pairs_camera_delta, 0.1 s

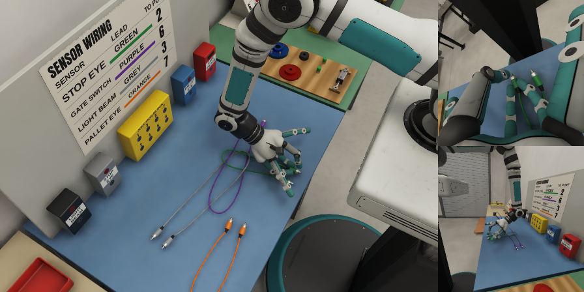R 217 58 1085, 75 56 35, -57 29 76, 22, tips 0 -16 146, 113 -37 129, 12 16 148, -12 16 148, -112 -37 129. Base. Camera 958, -1 -58 -82

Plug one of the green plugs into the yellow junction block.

position x=+0 y=+0 z=+0 grip=-16 thumb thumb_x=+0 thumb_y=+0 thumb_z=+0 index index_x=+0 index_y=+0 index_z=+0 middle middle_x=-7 middle_y=-3 middle_z=-3 ring ring_x=+8 ring_y=-3 ring_z=-3 little little_x=-1 little_y=+0 little_z=+0 | base forward=+0 left=+0 turn_left=+0.0
